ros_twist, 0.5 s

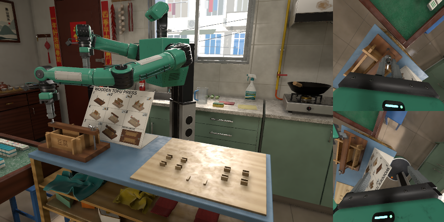R 537 -60 371, 0 -1 -100, -34 -94 0, 110. L 763 99 161, 0 0 -100, -39 -92 0, 17. Base. Camera 825 1280 476, -51 -82 -27, -85 53 0

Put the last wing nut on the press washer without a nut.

right_twist: {linear: {x: 0.000, y: 0.000, z: 0.000}, angular: {x: 0.00, y: 0.00, z: 0.00}}
right_gripper: {position: 0.110}
left_twist: {linear: {x: -0.001, y: 0.001, z: -0.023}, angular: {x: -0.01, y: 0.00, z: 0.00}}
left_gripper: {position: 0.000}
cmd_vel: {linear: {x: 0.000, y: 0.000}, angular: {z: 0.000}}
